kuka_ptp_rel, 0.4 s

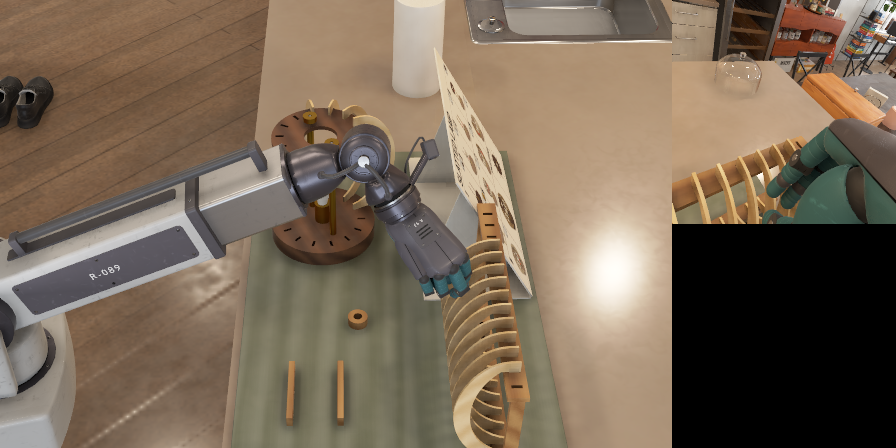R joints 9 111 104 -25 -79 65, 694 -169 1227, 28 10 -95, 32 -95 -1, 9, tips 15 36 122, 23 59 122, 6 60 123, -9 31 78, -18 32 71. Torso joints 709. Base. Camera 277 -1150 2233, 19 74 -65, 97 -26 -1

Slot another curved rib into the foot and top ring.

PTP_REL {A1 2.00, A2 -1.82, A3 7.0, A4 -5.63, A5 0.18, A6 15.22}
GRIP(8.4)
